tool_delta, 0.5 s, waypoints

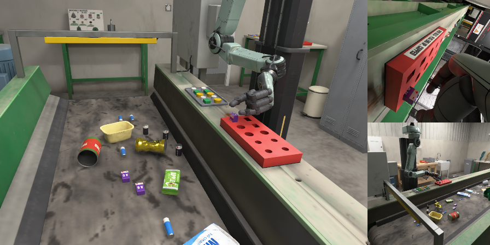R 198 312 828, -90 31 -30, 34 10 -93, 23, tips 19 27 149, 20 85 150, 8 52 89, -13 49 80. Base. Camera 590, 2 41 91, 100 -5 0

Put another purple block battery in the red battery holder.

R492499500501500500499t500500500i500500500m499500499r500500500 B500500500
